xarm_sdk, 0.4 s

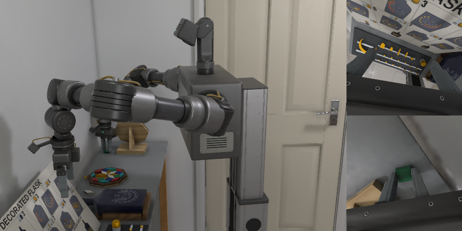R 481 -614 22, 0 0 -100, 81 -59 0, 29. L 532 292 270, 0 0 -100, 0 -100 0, 110. Base. Camera 309 1408 814, -9 -95 -29, -99 10 -3
right.set_servo_cartesian([481.5, -614.3, 21.6, 180.0, -0.2, 54.0])
right.set_gripper_position(221)
left.set_servo_cartesian([531.6, 291.5, 270.2, 180.0, 0.0, 0.0])
left.set_gripper_position(850)
base.move(0.0, 0.0, 0.0)

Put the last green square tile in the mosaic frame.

right.set_servo_cartesian([481.5, -610.4, 32.6, 180.0, -0.2, 54.0])
right.set_gripper_position(183)
